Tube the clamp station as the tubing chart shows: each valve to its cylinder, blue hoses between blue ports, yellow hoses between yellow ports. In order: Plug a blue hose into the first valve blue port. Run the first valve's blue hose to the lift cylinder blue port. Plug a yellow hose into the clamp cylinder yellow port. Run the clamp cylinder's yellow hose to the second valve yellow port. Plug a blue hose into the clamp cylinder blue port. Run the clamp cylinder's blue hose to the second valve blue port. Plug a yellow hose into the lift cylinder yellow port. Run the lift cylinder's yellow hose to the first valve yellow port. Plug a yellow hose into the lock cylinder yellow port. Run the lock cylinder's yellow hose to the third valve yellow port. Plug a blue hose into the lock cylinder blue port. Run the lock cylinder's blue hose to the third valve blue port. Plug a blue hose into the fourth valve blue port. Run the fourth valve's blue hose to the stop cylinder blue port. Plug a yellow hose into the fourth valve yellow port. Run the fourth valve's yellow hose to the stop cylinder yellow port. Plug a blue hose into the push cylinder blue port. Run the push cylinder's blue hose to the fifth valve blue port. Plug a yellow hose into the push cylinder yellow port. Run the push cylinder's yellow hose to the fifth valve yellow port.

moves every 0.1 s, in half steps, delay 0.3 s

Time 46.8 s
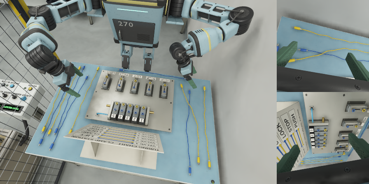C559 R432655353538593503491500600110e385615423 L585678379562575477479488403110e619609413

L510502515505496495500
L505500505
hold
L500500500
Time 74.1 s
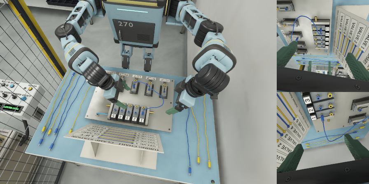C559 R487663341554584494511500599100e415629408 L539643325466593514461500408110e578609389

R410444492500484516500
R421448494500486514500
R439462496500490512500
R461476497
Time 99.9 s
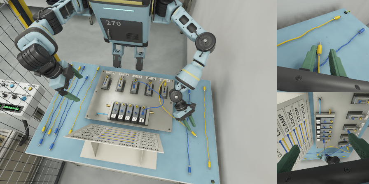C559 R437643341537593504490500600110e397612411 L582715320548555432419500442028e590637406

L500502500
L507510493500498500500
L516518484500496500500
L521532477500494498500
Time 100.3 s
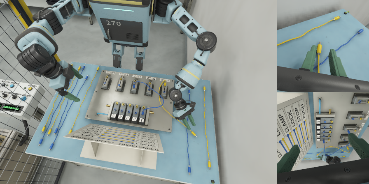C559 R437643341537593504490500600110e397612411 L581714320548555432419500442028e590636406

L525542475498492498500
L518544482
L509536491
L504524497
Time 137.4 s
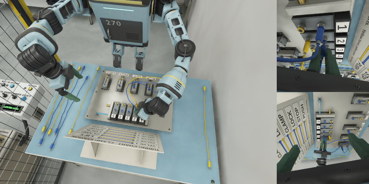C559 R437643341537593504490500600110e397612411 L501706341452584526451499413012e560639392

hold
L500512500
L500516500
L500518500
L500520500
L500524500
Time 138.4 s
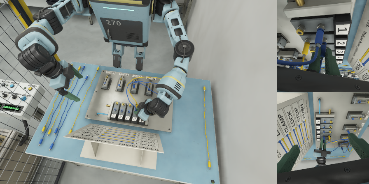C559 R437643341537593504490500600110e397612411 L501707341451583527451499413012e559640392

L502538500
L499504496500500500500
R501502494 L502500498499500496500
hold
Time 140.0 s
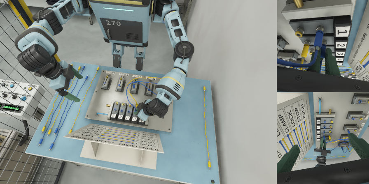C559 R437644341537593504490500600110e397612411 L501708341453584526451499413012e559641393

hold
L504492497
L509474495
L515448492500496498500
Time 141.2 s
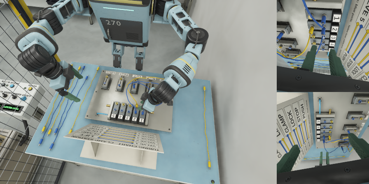C559 R437644341537593504490500600110e397612411 L508681338460591513468499405029e570623394

L585484517499470478500
L587492519501470478500e545474532
L587496519501468478500e538478529
R498500500 L589498517501468478500e534482528
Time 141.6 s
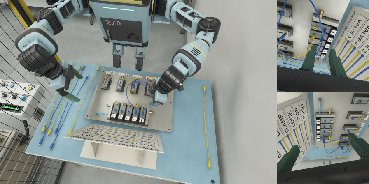C559 R437644341537593504490500600110e397612411 L522672340473596501492499400029e581614400

L589498517503470477500
L589502517505470477500
L589498517507468477500
L591498516509468479500
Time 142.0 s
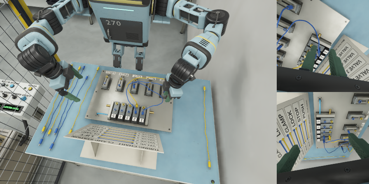C559 R437643341537593504490500600110e397612411 L541671344489599498515499401029e590609407

L591500516509468479500e516494518
L591500516509470479500e514494516
L589502521512470480500e512496513
L588510527512468480500e514500514
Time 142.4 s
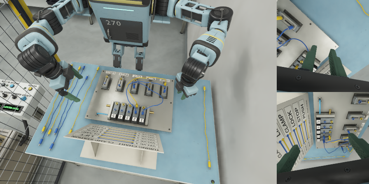C559 R437644341537593504490500600110e397612411 L561671348505600502538500408029e596608412

L585512531512468480500
L580518540514468482500
L575526547516470484500
L570532553518470484500
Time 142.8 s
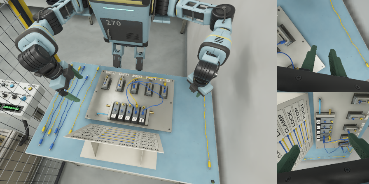C559 R437644341537593504490500600110e397612411 L580672353518597513559500419029e599607415

L564536556518468485500
L560540561518468485500
L557544563519470487500e514516512
L554548561519470487500
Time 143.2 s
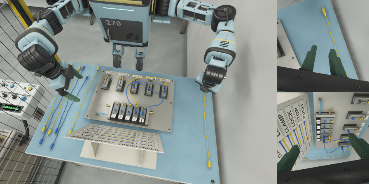C559 R437644341537593504490500600110e397612411 L596677363525592529576500435029e603611419

L552552558519468489500
L548560556521468491500e506544503
L545568551521468493500e499548496
L540576547521470493500e488542483
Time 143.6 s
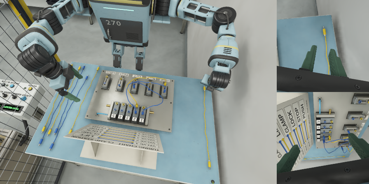C559 R437644341537593504490500600110e397612411 L608687376525585547589500454029e606615422

L533582540519474493500e481550476
L524572531514480496500e484552482
L517558524508488499500e489544491
L510534515502494500500
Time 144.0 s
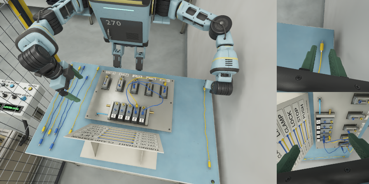C559 R437644341537593504490500600110e397612411 L617702387516574565597500476029e606624420

L503516506
L500504500
hold
hold
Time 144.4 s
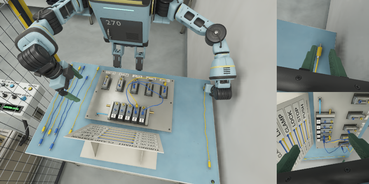C559 R437644341537593504490500600110e397612411 L621712392511571570599500484029e603633418

hold
L501512508
L500528516
L499544520502500500500
L498554518
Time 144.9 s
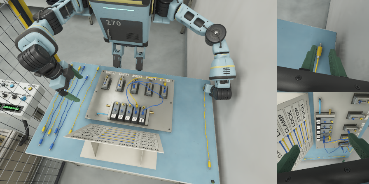C559 R437644341537593504490500600110e397612411 L621713392511571570599500484029e603633418

L500548512
L501536508
L498524502
L498514500
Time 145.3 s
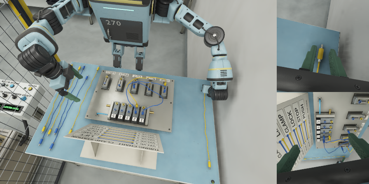C559 R437644341537593504490500600110e397612411 L621721395512570570599500484029e602637418

hold
hold
hold
hold
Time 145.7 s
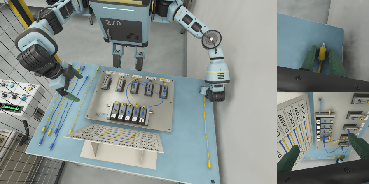C559 R437644341537593504490500600110e397612411 L621726396512570570599500484029e601641417

L500506500498500500471
hold
hold
hold
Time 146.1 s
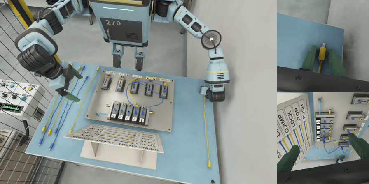C559 R437644341537593504490500600110e397612411 L621726396512570571599499484029e601641417

hold
hold
hold
L502500502
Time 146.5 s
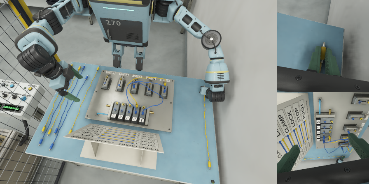C559 R437644341537593504490500600110e397612411 L620726396512570570599499484012e601641417

L502490502
L500468500496504501500
L496446499494508503500
L490430499488514504500e542442547
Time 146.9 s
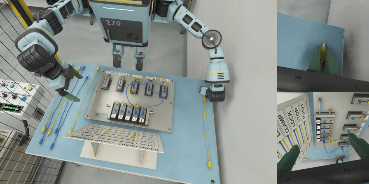C559 R437644341537593504490500600110e397612411 L621726396512570570599499484011e601640417

L482420500482518504500e549440562
L474416499476522505500e548450572
L468416500477524507500e542468577
L462420499477526509500
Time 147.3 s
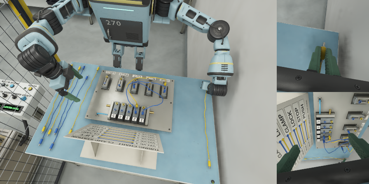C559 R437644341537593504490500600110e397612411 L619714396516576564597500476011e608632423

L454426500477526511500
L443432497477526511500
L436442500479526513500
R500502500 L426456502480526515500
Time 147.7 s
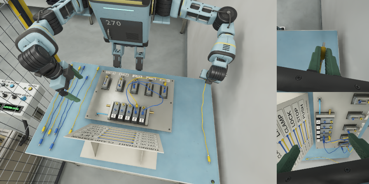C559 R437644341537593504490500600110e397612411 L611697396521587545591500459011e617624440

L420470502480526515500
L416482503480526517500
L416490505480526519500
L416496505480526519500
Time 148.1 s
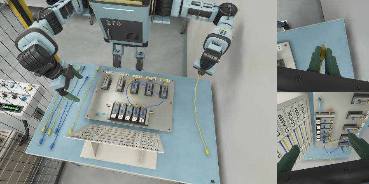C559 R437644341537593504490500600110e397612411 L597685396519595526581500442011e621624449

L414500505482526518500
L414500505484526520500
L416500505485526522500
L416502503485526524500
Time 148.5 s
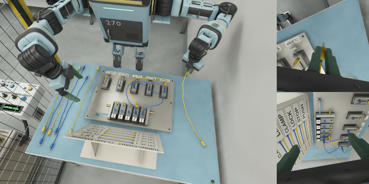C559 R437644341537593504490500600110e397612411 L578683397510599509568499427011e621625452

L416502503485526524500
L416500505487526524500
L418500505487526524500
L418500505489526526500e495490478
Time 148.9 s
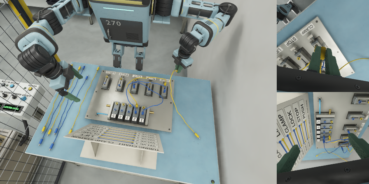C559 R437644341537593504490500600110e397612411 L560683398495600497553500415011e621625450

L418500503489526526500
L420500502491526525500
L420504504493528525500
L419502500493528527500
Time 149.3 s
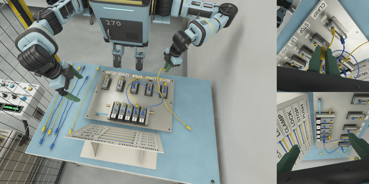C559 R437644341537593504490500600110e397612411 L542683399476597491536500407011e620623447

L419502500495526527500
L419504500498526529500e480494454
L419506500498526529500e473494449
L423514500497526527500
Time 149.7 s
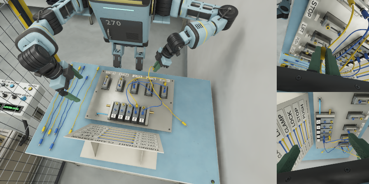C559 R437644341537593504490500600110e397612411 L525683400456590493516500401011e617622439

L427524499499526526500
L439540498501522524500
L453552498501518522500
L471556498502512514500
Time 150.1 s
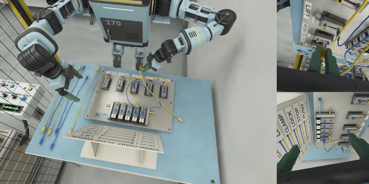C559 R437644341537593504490500600110e397612411 L508685400439579502497500400011e611621428

L486554498501506506500e483524478
L494540499e488512485
L500524500
L502510500
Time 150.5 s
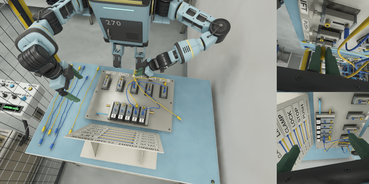C559 R437644341537593504490500600110e397612411 L499696400430571511485500401011e605628420

L502504500500500500500
hold
hold
hold
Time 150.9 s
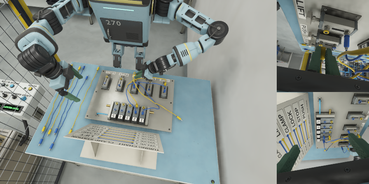C559 R437644341537593504490500600110e397612411 L499701400430571511485500401011e603630418

L500516500
L498530500
L498528500
L500520500
L500514500
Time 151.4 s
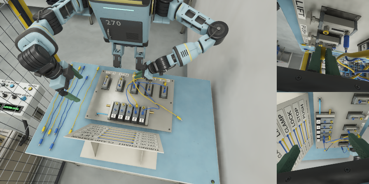C559 R437644341537593504490500600110e397612411 L499702400430570511484500401011e603631418

L500514500
L500512500
L500512500
hold
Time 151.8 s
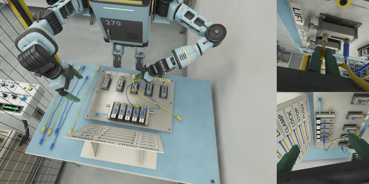C559 R437644341537593504490500600110e397612411 L499707400430570511484500401011e602633417

hold
hold
L498508500
L498512500
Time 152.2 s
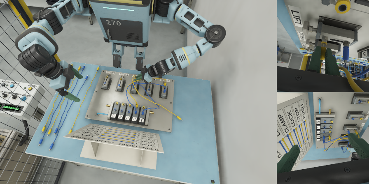C559 R437644341537593504490500600110e397612411 L499708400430570511484499401011e602634417

L498516500
L498518500
L498522500
L498526500
L498526500
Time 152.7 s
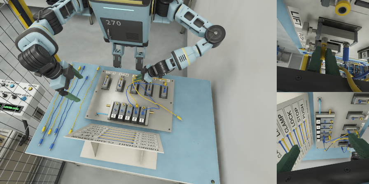C559 R438644341537593504490500600110e397612411 L499709400429570511484500401011e602635417

R500502498 L500500498500500500500
L500500500500500498500
hold
hold
